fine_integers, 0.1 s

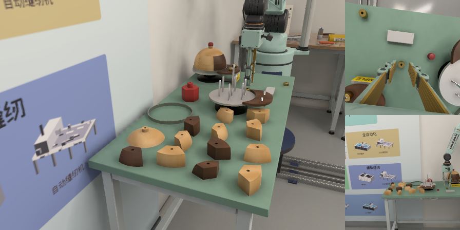R 556 -198 65, 0 0 -100, 95 -31 0, 45. Base. Camera 1923 -397 512, -90 -12 -43, -12 99 -2
55561,-19797,6516,25463,18385,74,4501,0,0,0

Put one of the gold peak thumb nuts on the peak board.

55568,-19784,6532,25509,18350,-20,4500,2,-4,-1
